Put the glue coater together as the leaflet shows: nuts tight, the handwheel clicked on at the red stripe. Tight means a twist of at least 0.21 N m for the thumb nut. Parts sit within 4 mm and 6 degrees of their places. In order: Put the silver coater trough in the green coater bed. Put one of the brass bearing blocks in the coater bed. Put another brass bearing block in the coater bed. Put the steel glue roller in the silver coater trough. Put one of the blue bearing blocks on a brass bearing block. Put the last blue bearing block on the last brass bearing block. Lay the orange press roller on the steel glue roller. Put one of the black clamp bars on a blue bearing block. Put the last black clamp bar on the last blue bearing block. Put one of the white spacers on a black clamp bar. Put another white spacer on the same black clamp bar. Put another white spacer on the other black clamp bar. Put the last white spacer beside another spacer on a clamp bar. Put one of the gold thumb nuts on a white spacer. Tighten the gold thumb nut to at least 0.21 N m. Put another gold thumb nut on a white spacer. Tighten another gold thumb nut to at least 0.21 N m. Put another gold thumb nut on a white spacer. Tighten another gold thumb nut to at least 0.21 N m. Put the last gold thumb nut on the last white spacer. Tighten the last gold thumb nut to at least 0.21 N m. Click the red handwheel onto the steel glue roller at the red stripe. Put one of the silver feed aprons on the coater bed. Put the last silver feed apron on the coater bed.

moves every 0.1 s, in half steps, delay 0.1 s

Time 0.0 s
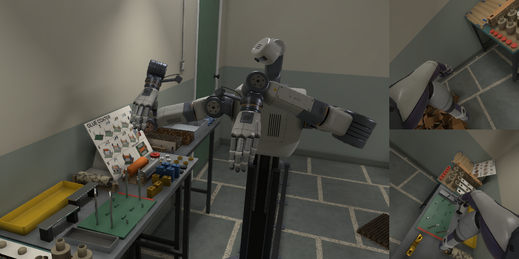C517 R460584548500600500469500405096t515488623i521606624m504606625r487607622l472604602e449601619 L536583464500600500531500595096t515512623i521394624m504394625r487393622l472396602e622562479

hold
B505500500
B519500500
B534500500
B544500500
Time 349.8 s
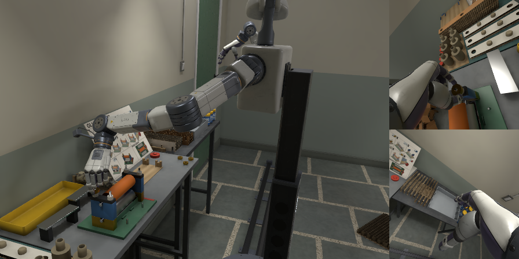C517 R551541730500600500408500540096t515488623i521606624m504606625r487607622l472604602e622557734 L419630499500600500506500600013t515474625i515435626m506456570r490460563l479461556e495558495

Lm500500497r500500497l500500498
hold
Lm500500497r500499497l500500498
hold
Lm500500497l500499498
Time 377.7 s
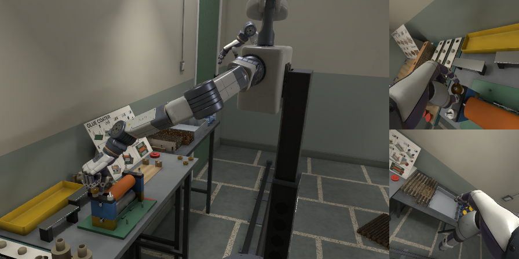C517 R551541730500600500408500540096t515488623i521606624m504606625r487607622l472604602e622557735 L420630499500600500589500546008t508469625i525436626m507455570r490459562l479460556e510544480

Lt491497499i503503500
Lt489499498i504500499
Lt492501499i504497500
Lt500504499i500494500
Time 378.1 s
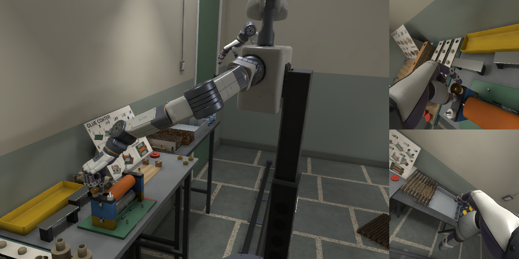C517 R551541731500600500408500540096t515488623i521606624m504606625r487607622l472604602e622557735 L420630500500600500589500546005t498468625i531439626m507455570r490459562l479460556e510544480

Lt508508500i492492500
Lt515508500i486492500
Lt515507500i486495500
Lt510499499i491502499
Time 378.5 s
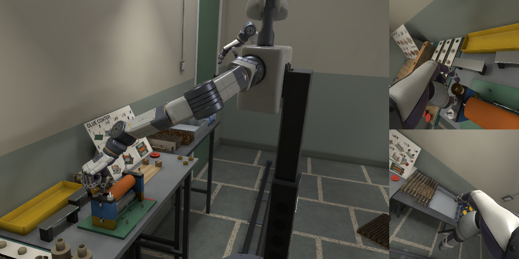C517 R551541730500600500408500540096t515488623i521606624m504606625r487607622l472604602e622557735 L420630499500600500589500546018t508475625i521430626m507455570r490459562l479460556e510544480

Lt505489498i497511498
Lt502482496i501517496
Lt498484496i503518496
Lt497484496
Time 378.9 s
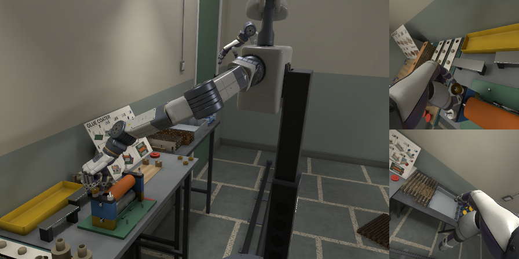C517 R551541730500600500408500540096t515488623i521606624m504606625r487607622l472604602e622557735 L420630499500600500589500546013t515472624i515433625m507455570r490459562l479460556e510544480

Lt497484496i503518496
Lt497483496i503518495
Lt498482496i504518495
Lt498481496i504518494
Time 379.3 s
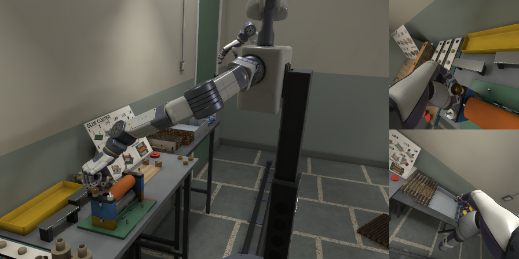C517 R551541730500600500408500540096t515488623i521606624m504606625r487607622l472604602e622557735 L420630499500600500589500546011t511471624i518434626m507455570r490459562l479460556e510544480

Lt498481496i503519494
Lt498480496i501519494
Li500519495
Lt492496499i504504500
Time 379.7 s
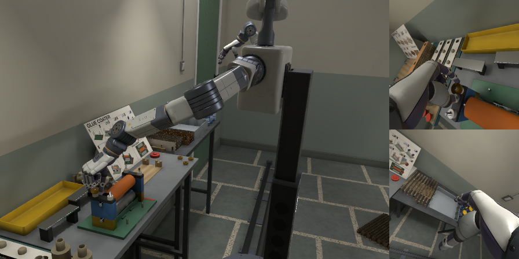C517 R551541730500600500408500540096t515488623i521606624m504606625r487607622l472604602e622557735 L420630499500600500589500546008t507469625i526437626m507455570r490459562l479460556e510544480

Lt490499499i504501500
Lt490500499i504499500
Lt497503499i501496499
Lt505506500i495493500
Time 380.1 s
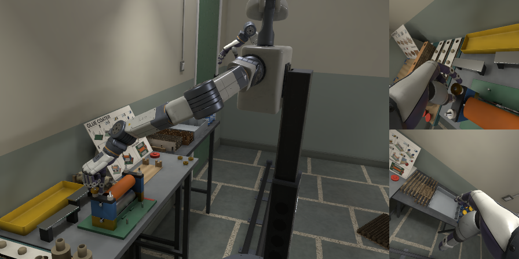C517 R551541730500600500408500540096t515488623i521606624m504606625r487607622l472604602e622557735 L420630500500600500589500546007t497469624i532438626m507455570r490459562l479460556e510544480

Lt513508500i488492500
Lt516507500i485494500
Lt512502499i489499499
Lt507493499i495507499
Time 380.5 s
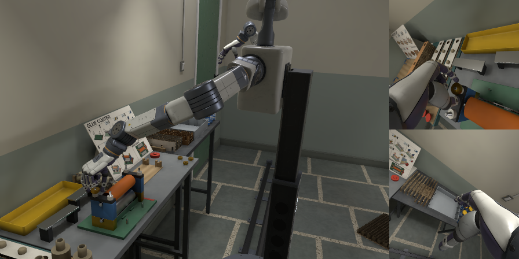C517 R551541730500600500408500540096t515488623i521606624m504606625r487607622l472604602e622557735 L420630499500600500589500546019t511476624i518429626m507455570r490459562l479460556e510544480

Lt503485497i500515497
Lt502482496i502518496
Lt498484496i503518496
Lt497484496
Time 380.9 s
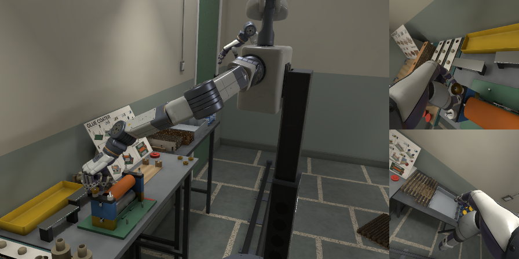C517 R551541730500600500408500540096t515488623i521606624m504606625r487607622l472604602e622557735 L420630499500600500589500546013t514472624i515433626m507455570r490459562l479460556e510544480

Lt497483496i504518495
Lt497482496
Lt498482496i504518494
Lt498481496i503519494
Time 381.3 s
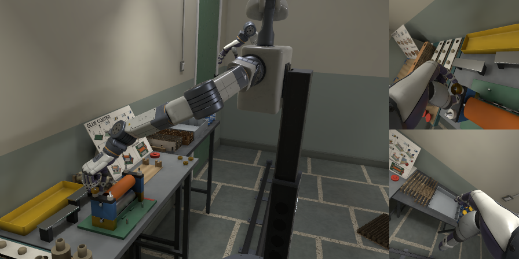C517 R551541730500600500408500540096t515488623i521606624m504606625r487607622l472604602e622557735 L420630499500600500589500546011t510470624i520434626m507455570r490459562l479460556e510544480

Lt499481496i503519494
Lt499480497i501519495
Li498519495
Lt490497499i503502500
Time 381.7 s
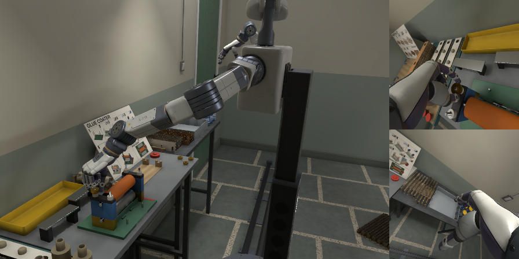C517 R551541730500600500408500540096t515488623i521606624m504606625r487607622l472604602e622557735 L420630500500600500589500546007t506469626i529439626m507455570r490459562l479460556e510544480

Lt489500498i504499499
Lt493502499i504495500
Lt501505499i498493500
Lt510508500i491492500
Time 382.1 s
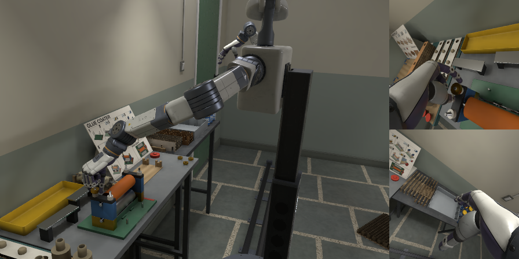C517 R551541730500600500408500540096t515488623i521606624m504606625r487607622l472604602e622557735 L420630499500600500589500546009t498470624i531436626m507455570r490459562l479460556e510544480

Lt515508500i485493500
Lt514505500i487497500
Lt509497499i493504499
Lt504488498i498512498
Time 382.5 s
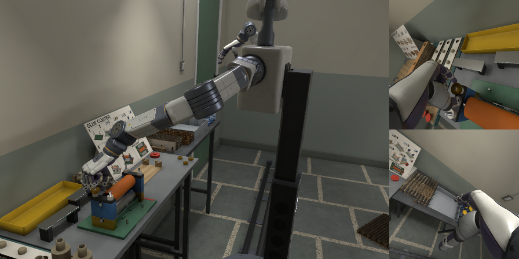C517 R551541731500600500408500540096t515488623i521606624m504606625r487607622l472604602e622557735 L420630500500600500589500546018t514476624i516430625m507455570r490459562l479460556e510544480

Lt502482496i501518496
Lt498484496i502518496
Lt497484496i503517496
Lt497483496i504518495
Lt498483496i505518495
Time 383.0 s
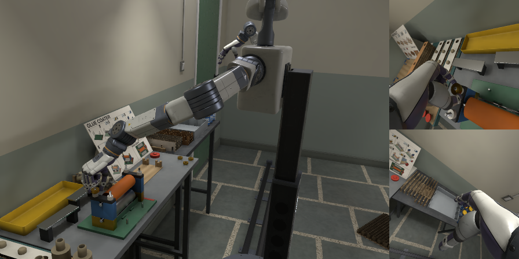C517 R551541730500600500408500540096t515488623i521606624m504606625r487607622l472604602e622557735 L420630500500600500589500546013t513472624i516433626m507455570r490459562l479460556e510544480

Lt498482496
Lt498481496i504519495
Lt498481496
Lt498480496i501519494
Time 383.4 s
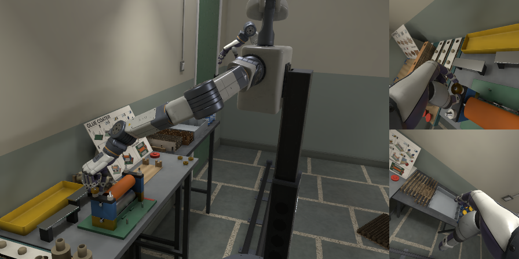C517 R551541730500600500408500540096t515488623i521606624m504606625r487607622l472604602e622557735 L420630499500600500589500546009t509470625i523435626m507455570r490459562l479460556e510544480

Lt499480496i499519494
Lt491497499i504504499
Lt490499499i505501500
Lt491500499i504499500
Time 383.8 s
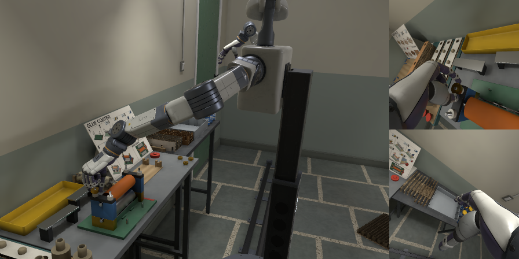C517 R551541730500600500408500540096t515488623i521606624m504606625r487607622l472604602e622557735 L420630500500600500589500546007t502468625i530438626m507455570r490459562l479460556e510544481

Lt498503500i500496500
Lt506507500i493493500
L500500500t514508500i487492500
Lt516507500i485494500
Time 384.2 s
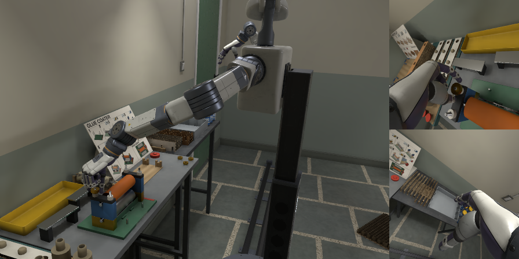C517 R551541730500600500408500540096t515488623i521606624m504606625r487607622l472604602e622557735 L420630499500600500589500546013t501472625i527433626m507455570r490459562l479460556e510544480

Lt511501499i490500499
Lt505492498i496509498
Lt503483496i501517497
Lt502482496i502518496
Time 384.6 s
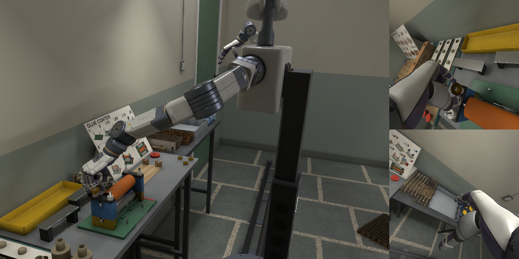C517 R551541730500600500408500540096t515488623i521606624m504606625r487607622l472604602e622557735 L420630499500600500589500546014t515473624i515432625m507455570r490459562l479460556e510544480

Lt498484496i503517496
Lt497484496i503517495
Lt497483496i504518495
Lt497482496i504518495
Lt498481496i505519495
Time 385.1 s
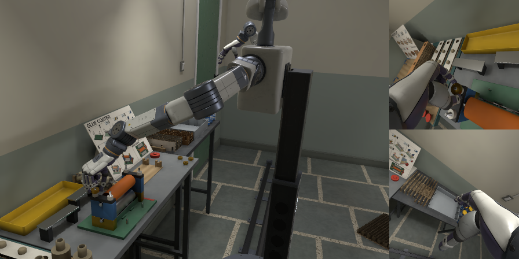C517 R551541730500600500408500540096t515488623i521606624m504606625r487607622l472604602e622557735 L420630499500600500589500546012t511471624i517433626m507455570r490459562l479460556e510544480

Lt498481496i504519495
Lt498480496i502519495
Lt499480496i500519494
hold
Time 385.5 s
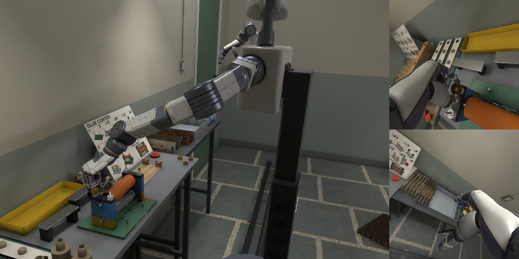C517 R551541730500600500408500540096t515488623i521606624m504606625r487607622l472604602e622557735 L420630499500600500589500546008t507469625i526437626m507455570r490459562l479460556e510544480

Lt491498499i504501500
Lt490500499i504497500
Lt493503499i502494500
Lt502506499i496493500
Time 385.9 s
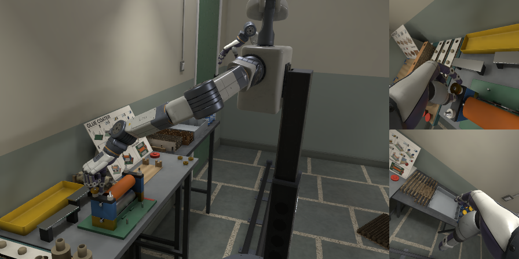C517 R551541731500600500408500540096t515488623i521606624m504606625r487607622l472604602e622557735 L420630500500600500589500546006t498468625i532438626m507455570r490459562l479460556e510544481

Lt511508500i489492500
Lt516508500i485493500
Lt513503500i488497500
Lt508495499i494505499
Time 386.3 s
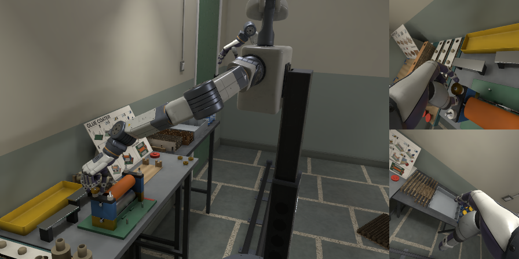C517 R551541730500600500408500540096t515488623i521606624m504606625r487607622l472604602e622557735 L420630499500600500589500546019t511476625i519429626m507455570r490459562l479460556e510544480

Lt503486497i499514497
Lt502482496i502518496
Lt498484496i503518496
Lt497484496
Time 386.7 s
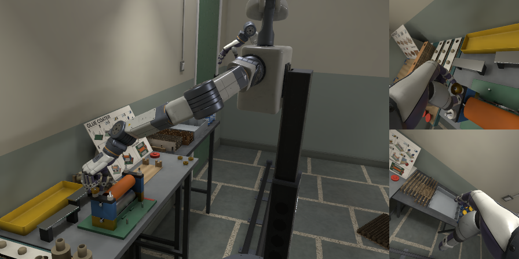C517 R551541730500600500408500540096t515488623i521606624m504606625r487607622l472604602e622557735 L420630499500600500589500546013t515472624i515433625m507455570r490459562l479460556e510544480

Lt497483496i504518495
Lt497483496i504518495
Lt497481496i504518495
Lt497481496i503518495
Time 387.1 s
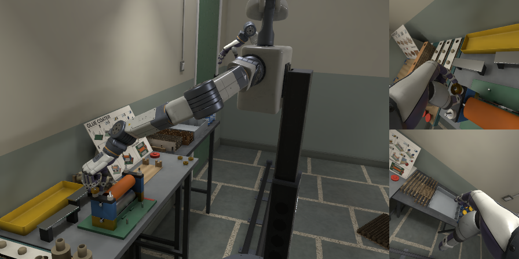C517 R551541730500600500408500540096t515488623i521606624m504606625r487607622l472604602e622557735 L420630499500600500589500546011t510471624i520434626m507455570r490459562l479460556e510544480

Lt498481496i502519494
Lt499480496
Li499519494
Lt492497499i505503500
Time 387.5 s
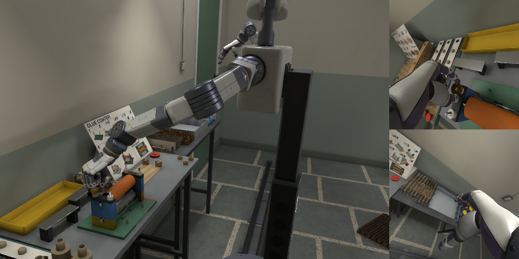C517 R551541730500600500408500540096t515488623i521606624m504606625r487607622l472604602e622557735 L420630499500600500589500546007t507469625i527437626m507455570r490459562l479460556e510544480

Lt490499499i506501500
Lt491500499i504499500
Lt499504500i499495500
Lt508508500i492492500
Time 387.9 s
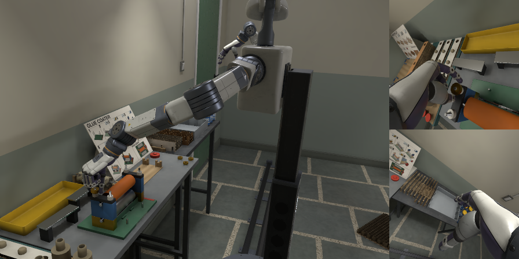C517 R551541730500600500408500540096t515488623i521606624m504606625r487607622l472604602e622557735 L420630499500600500589500546008t497469625i532436626m507455570r490459562l479460556e510544480

Lt515508500i486492500
Lt515506499i486495499
Lt510499499i491502499
Lt504490498i497511498
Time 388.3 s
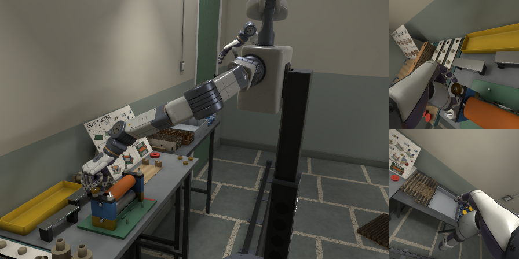C517 R551541730500600500408500540096t515488623i521606624m504606625r487607622l472604602e622557735 L420630499500600500589500546019t514476624i516429625m507455570r490459562l479460556e510544480

Lt502483497i501518497
Lt498483496i503518496
Lt497484496
Lt497484496i503517495
Lt497483496i503518495
Lt497482496i504518495
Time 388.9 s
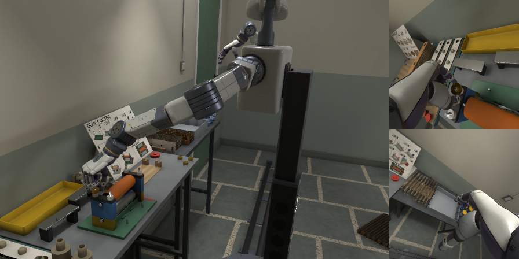C517 R551541730500600500408500540096t515488623i521606624m504606625r487607622l472604602e622557735 L420630500500600500589500546013t513472624i517433626m507455570r490459562l479460556e510544480

Lt497481496i504519495
Lt498481496i503519495
Lt499480496
Lt500480496i500519494
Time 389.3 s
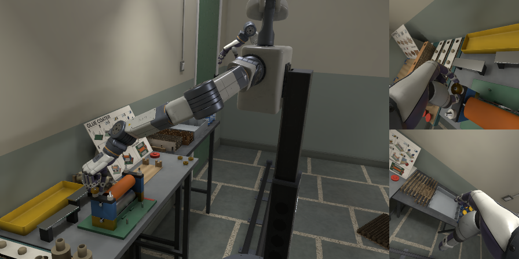C517 R551541730500600500408500540096t515488623i521606624m504606625r487607622l472604602e622557735 L420630499500600500589500546009t508469625i524436626m507455570r490459562l479460556e510544480

L500502500t492496499i505504499
Lt490499499i505501500
Lt491500499i504499500
Lt497503500i501497500
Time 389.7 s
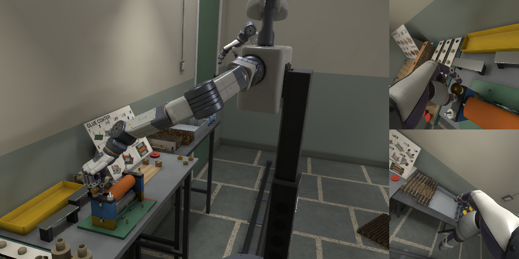C517 R551541730500600500408500540096t515488623i521606624m504606625r487607622l472604602e622557735 L420630500500600500589500546006t499468625i531438626m507455570r490459562l479460556e510544481

Lt505506500i495494500
Lt513508500i488492500
Lt516507500i485493500
Lt512502499i489499499
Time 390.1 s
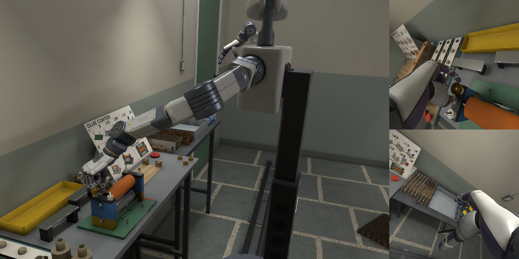C517 R551541730500600500408500540096t515488623i521606624m504606625r487607622l472604602e622557735 L420630499500600500589500546016t506474625i524430626m507455570r490459562l479460556e510544480

Lt507494498i495508498
Lt503485497i500516497
Lt502482496i502518496
Lt497484496i502517496
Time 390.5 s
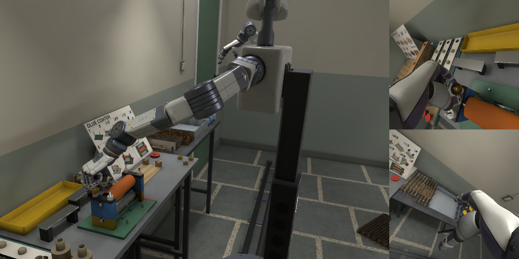C517 R551541730500600500408500540096t515488623i521606624m504606625r487607622l472604602e622557735 L420630499500600500589500546013t515472624i516433626m507455570r490459562l479460556e510544480

hold
Lt497484496i503517495
hold
Li504518495
Lt498483496
Li503518495
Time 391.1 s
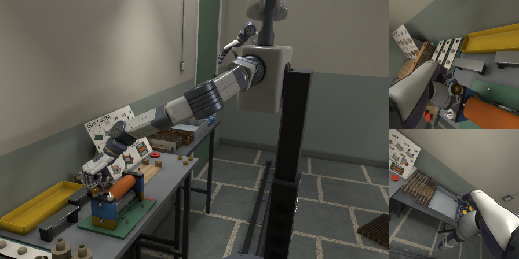C517 R551541730500600500408500540096t515488623i521606624m504606625r487607622l472604602e622557735 L420630499500600500589500546011t511471624i519434626m507455570r490459562l479460556e510544480

Lt499483496
hold
Lt497502500i502499500
Lt496505500i503496500
Lt497505500i502496500
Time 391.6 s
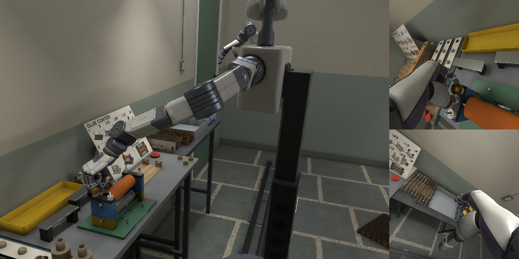C517 R551541730500600500408500540096t515488623i521606624m504606625r487607622l472604602e622557735 L420630499500600500589500546012t508471624i523434626m507455570r490459562l479460556e510544480

Lt500505500i498496500
Lt505503500i494497500
Lt508502500i492498500
Lt507500500i493500500
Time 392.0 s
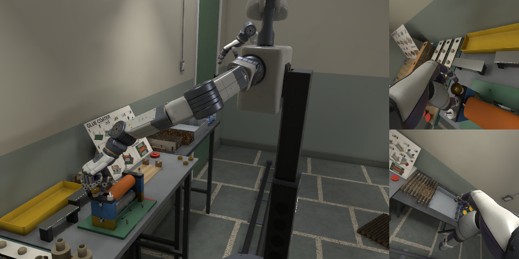C517 R551541730500600500408500540096t515488623i521606624m504606625r487607622l472604602e622557735 L420630499500600500589500546019t509477624i520429626m507455570r490459562l479460556e510544480

Lt504495499i497505499
Lt502487498i500513498
Lt502482496i502518496
Lt498484496i503518496
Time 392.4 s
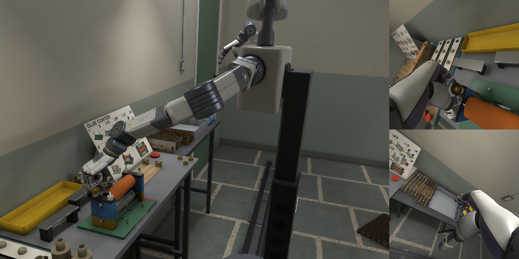C517 R551541730500600500408500540096t515488623i521606624m504606625r487607622l472604602e622557735 L420630499500600500589500546014t515473624i515432626m507455570r490459562l479460556e510544480

hold
hold
Li503517495
Lt499484496
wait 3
Li502517495
Lt504486496i502515495
Lt502494499i501507498
Lt500503500i501498500
Lt499506500i501496500
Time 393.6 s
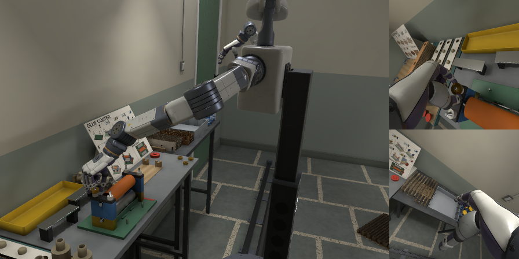C517 R551541730500600500408500540096t515488623i521606624m504606625r487607622l472604602e622557735 L420630499500600500589500546013t512472624i517432626m507455570r490459562l479460556e510544480

Lt500505500i500497500
Lt502503500i499498500
Lt503501500i497499500
Lt503501500
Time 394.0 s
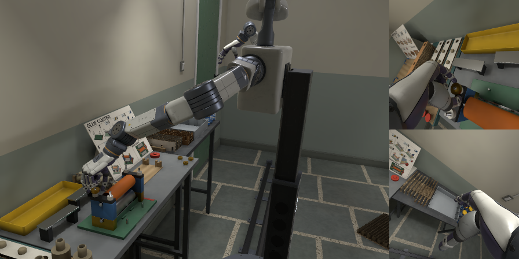C517 R551541730500600500408500540096t515488623i521606624m504606625r487607622l472604602e622557735 L420630500500600500589500546020t513477624i517429626m507455570r490459562l479460556e510544481

Lt499500500i500501500m500500501
Lt501501500i500500499m500501504r500500502l500500502
Lm499501504r500501503
Lt501495500i499506500r500501503l500501503
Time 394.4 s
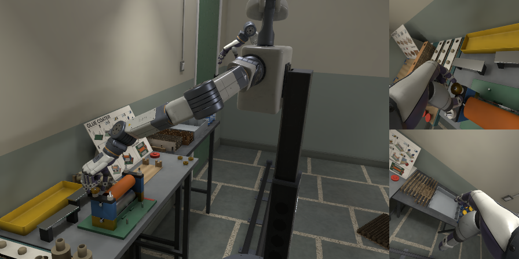C517 R551541730500600500408500540096t515488623i521606624m504606625r487607622l472604602e622557735 L420630499500600500589500546020t515478624i516429625m507456573r490459564l479460558e510544480

Lt500488500i500511500
Li500511500
Lt501496499i501505498
Lt502486494i503515494m500500497r500500498l500500498
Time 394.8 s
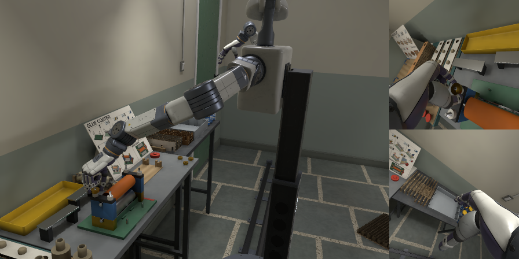C517 R551541730500600500408500540096t515488623i521606624m504606625r487607622l472604602e622557735 L420630499500600500589500546013t515473625i515432626m506457574r491460566l479461559e510544480

Lt502476490i504525489r500500497l501500497
Lt502475491i504525490m500500497
Lt502474491i504526491m500500497r500500497l501499497
Lm500500497r500500497
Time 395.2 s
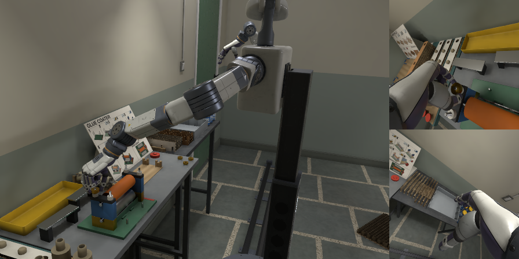C517 R551541730500600500408500540096t515488623i521606624m504606625r487607622l472604602e622557735 L420631499500600500589500546012t516472624i516434625m506456570r491460562l479461556e510544480

Lm500500497l500500498
Li504526490m500500497r499500497l500500498
hold
Lm500500497r500499497l500500498
hold
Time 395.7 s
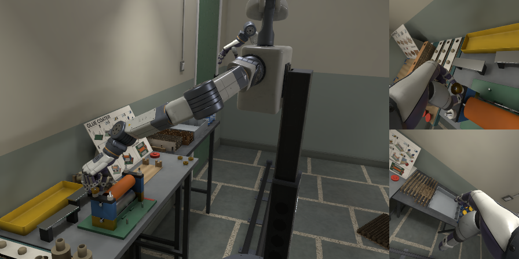C517 R551541730500600500408500540096t515488623i521606624m504606625r487607622l472604602e622557735 L420631499500600500589500546012t515472624i515434625m506456566r490460559l479460553e510544480

Lm500499498l500499498
hold
L499500501500504500500m500499499r499499499
L499500501500508500500
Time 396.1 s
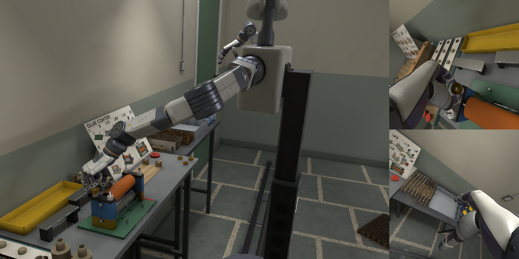C517 R551541730500600500408500540096t515488623i521606624m504606625r487607622l472604602e622557735 L420631499500600500589500545012t515472624i515434625m506455563r490459557l479459551e510544480

L501500501500512500500
L500500500500512500500r500498499l500499500
L500500503500512500500
L500500503500512500500
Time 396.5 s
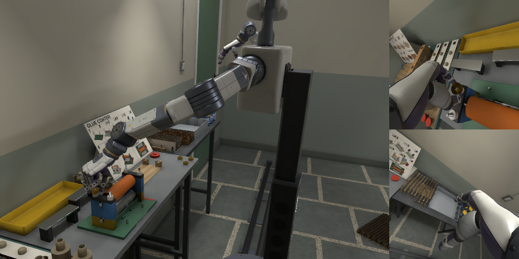C517 R551541730500600500408500540096t515488623i521606624m504606625r487607622l472604602e622557735 L420631499500600499593500538012t516472624i515434625m506455563r490457556l478458551e510542480

L500500503501512499500
L500500503501512499500
L500500500500510500500
L500500500500510500500
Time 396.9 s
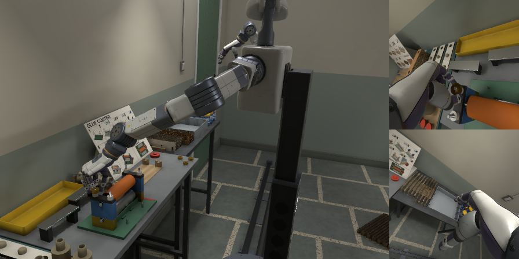C517 R551541730500600500408500540096t515488623i521606624m504606625r487607622l472604602e622557735 L420631499500600500595500530012t515472624i515434625m506455563r490457556l478458551e510541480

L500500500500510500500
L500500500500512500500
L500500500500512500500
L500500500500510500500
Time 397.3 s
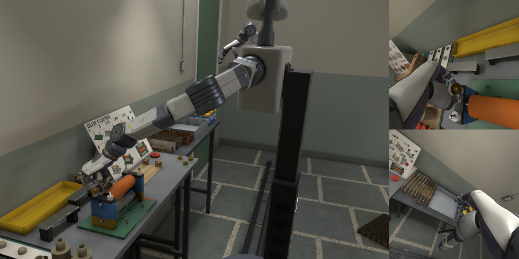C517 R551541730500600500408500540096t515488623i521606624m504606625r487607622l472604602e622557735 L420631499500600500598500522012t517471624i515434625m506455563r490457556l478458551e511540479

L500500503500510500500t500474491
L500500503500512500500
L499498501500512500500
L500498500500510500500
